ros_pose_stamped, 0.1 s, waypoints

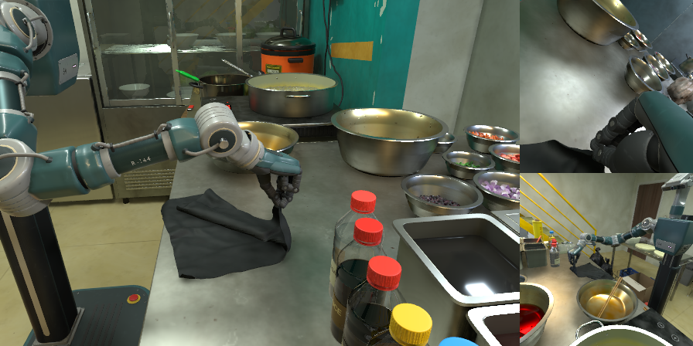R 591 -343 885, 15 5 -99, 90 39 16, 0, tips 16 41 125, 24 48 125, 6 45 125, -10 43 56, -22 42 51. Camera 474 -988 1253, 10 90 -43, 99 -12 0
pose: {position: {x: 0.5907, y: -0.3429, z: 0.8852}, orientation: {x: 0.547, y: 0.833, z: 0.064, w: 0.050}}
gripper: {position: 0.0000}
thumb: {thumb_x: 0.0163, thumb_y: 0.0409, thumb_z: 0.1246}
index: {index_x: 0.0243, index_y: 0.0475, index_z: 0.1248}
middle: {middle_x: 0.0061, middle_y: 0.0454, middle_z: 0.1246}
ring: {ring_x: -0.0100, ring_y: 0.0427, ring_z: 0.0555}
little: {little_x: -0.0219, little_y: 0.0420, little_z: 0.0508}

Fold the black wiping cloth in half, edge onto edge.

pose: {position: {x: 0.5498, y: -0.3481, z: 0.9052}, orientation: {x: 0.543, y: 0.836, z: 0.067, w: 0.048}}
thumb: {thumb_x: 0.0208, thumb_y: 0.0806, thumb_z: 0.1008}
index: {index_x: 0.0165, index_y: 0.0285, index_z: 0.1145}
middle: {middle_x: 0.0032, middle_y: 0.0283, middle_z: 0.1126}
ring: {ring_x: -0.0105, ring_y: 0.0422, ring_z: 0.0557}
little: {little_x: -0.0212, little_y: 0.0410, little_z: 0.0518}
